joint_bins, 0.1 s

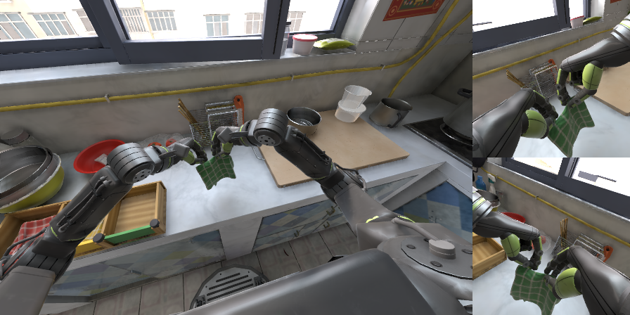R joints 45 32 -37 126 45 -86 50, 452 -56 221, 4 35 -94, 95 28 14, 0, tips 18 44 122, 24 59 125, 5 57 124, -10 43 56, -22 41 51. L joints 47 30 -47 124 40 -75 59, 452 0 205, 3 -46 -89, -95 26 -17, 0, tips 15 -52 119, 22 -56 125, 5 -50 122, -10 -42 58, -22 -41 52. Torso joints 411. Base. Head -15 48. Camera 99 -21 599, 65 -17 -74, -26 -97 0

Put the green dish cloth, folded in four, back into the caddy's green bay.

128 128 128 128 128 128 128 1 128 128 128 128 128 128 128 128 128 128 128 128 128 128 128 123 129 130 127 129 134 128 40 128 126 129 128 130 128 128 130 129 128 128 128 128 128 130 128 128 128 128 128 128
